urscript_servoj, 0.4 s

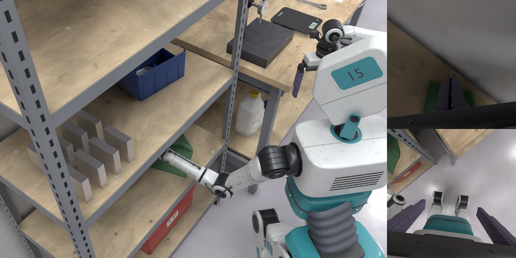R joints 148 8 -99 84 -33 98 -105, 304 14 996, 0 0 -100, 0 -100 0, 128. L joints 21 18 50 77 11 -47 32, 511 733 587, 66 55 -52, 72 -23 66, 3. Torso joints 111. Camera -709 681 1949, 68 -15 -72, -18 -98 3
servoj([2.5894, 0.1482, -1.7261, 1.4591, -0.5735, 1.7055, -1.8409]) # right
rq_move(0) # right
servoj([0.3638, 0.3213, 0.8744, 1.3373, 0.1922, -0.8162, 0.5584]) # left
rq_move(249) # left
set_torso([0.111])

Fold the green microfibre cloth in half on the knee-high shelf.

servoj([0.3212, 0.3242, 0.9359, 1.2866, 0.2793, -0.7343, 0.5499]) # left
rq_move(207) # left
